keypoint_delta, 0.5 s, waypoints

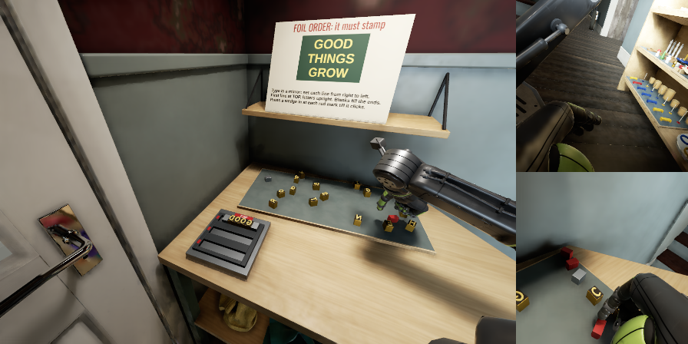R 380 377 440, -2 93 36, 100 1 4, 21, tips 15 21 125, 15 72 126, 6 43 74, -10 40 66, -22 39 59. L -308 896 -330, -18 56 -81, -96 6 26, 96, tips 15 12 123, 21 -106 124, 4 -106 125, -13 -107 122, -28 -104 102. Base. Head -26 31. Camera 1297, 0 51 86, 100 0 0

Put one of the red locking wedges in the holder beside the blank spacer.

R523515498501499506510499500t500500500i500499500m500500500r500500500l501500500 L500500500500500500500500500 B500500500
